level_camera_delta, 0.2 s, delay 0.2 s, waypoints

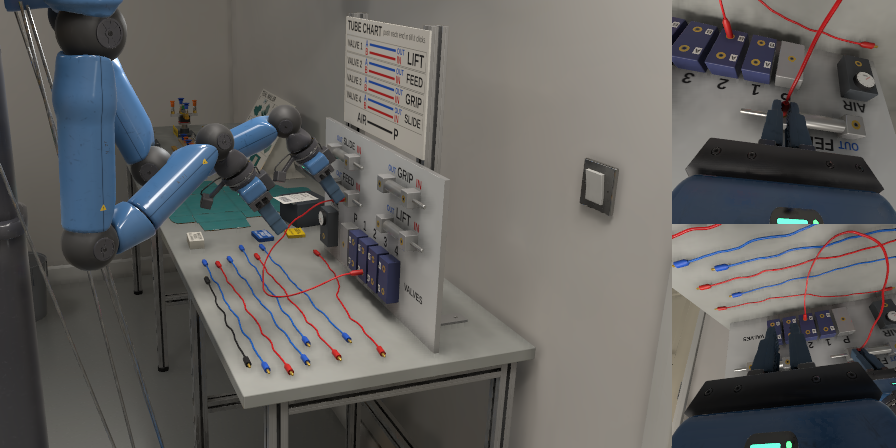R -112 516 1570, 54 82 20, -35 0 94, 18. L 11 517 1806, 54 82 20, -34 0 94, 10. Base. Camera 734, 1 31 95, 100 -2 0

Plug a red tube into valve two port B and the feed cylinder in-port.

R502501501500500500500 L511498505501500497490 B501500500
